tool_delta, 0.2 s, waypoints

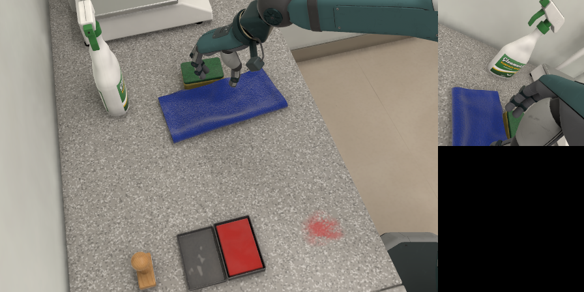R -28 695 631, 0 100 0, -91 0 42, 50, tips 15 14 125, 21 79 126, 4 79 125. Camera 823, -3 83 55, 100 4 0

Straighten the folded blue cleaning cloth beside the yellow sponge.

done
